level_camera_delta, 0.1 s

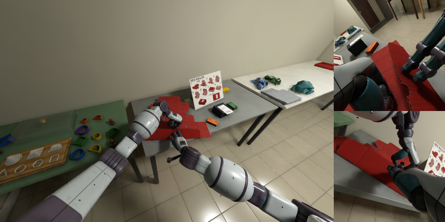R 80 714 395, -1 99 17, -5 -17 99, 33, tips 72 128 92, 38 174 124, 6 188 128. L 72 719 593, -1 100 0, -99 -1 -14, 0, tips 30 -54 100, 28 -47 148, 8 -54 93. Base. Head 0 42. Camera 1515, 0 67 74, 100 0 0

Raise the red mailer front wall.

R500506507497500500501t500500500i501504495m501503494 L496513499500500500500t500499500i499499501m500500500 B500500500
